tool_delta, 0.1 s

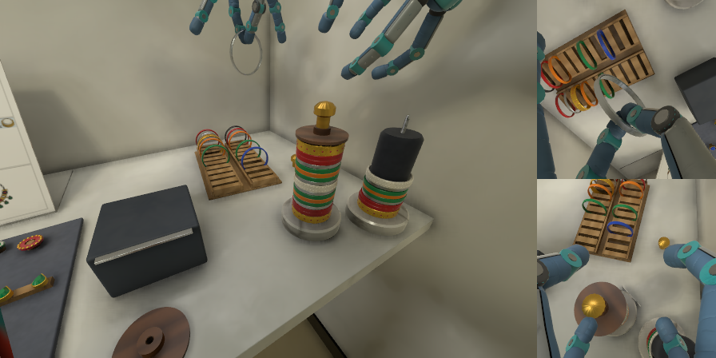R 110 -3 313, -46 70 54, 84 54 1, 78, tips 0 -46 123, 45 0 123, 0 46 123, -46 0 123. L -35 -21 414, -2 100 -1, 65 1 -76, 0, tips 0 3 123, 79 0 120, 0 -4 122, -87 0 116. Base. Head 34 31. Camera 1064, 0 52 85, 100 0 0

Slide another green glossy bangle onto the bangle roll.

R500481505515510498501t500500500i500500500m500500500r500500500 L486526467499501492501t500495497i501500500m500508496r500500500 B500500500
